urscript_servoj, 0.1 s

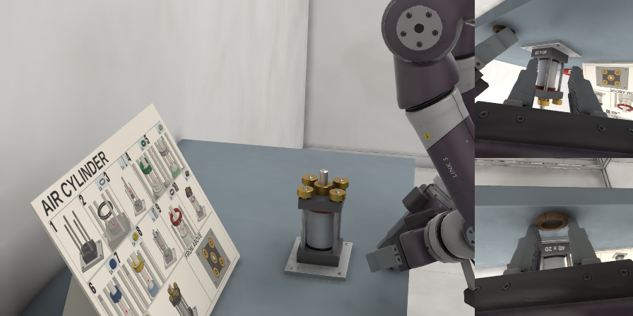R joints -26 49 66 83 1 -57 0, 368 -41 20, 57 27 -77, -43 90 -1, 37. L joints 4 50 64 97 -32 -80 -20, 350 90 80, 66 -48 -58, 59 81 0, 42. Torso joints 882. Base. Camera 173 1162 633, 34 -87 -35, -93 -37 1
servoj([-0.4534, 0.8586, 1.1446, 1.4519, 0.0095, -0.9999, -0.0056]) # right
rq_move(153) # right
servoj([0.0628, 0.8813, 1.1189, 1.6847, -0.5605, -1.4007, -0.3409]) # left
rq_move(141) # left
set_torso([0.882])
set_base([0.000, 0.000, 0.0000])

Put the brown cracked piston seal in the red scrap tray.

servoj([-0.3839, 0.8035, 1.1399, 1.4916, -0.0019, -0.9912, 0.0089]) # right
rq_move(255) # right
servoj([0.0608, 0.8812, 1.1187, 1.6845, -0.5586, -1.4009, -0.3401]) # left
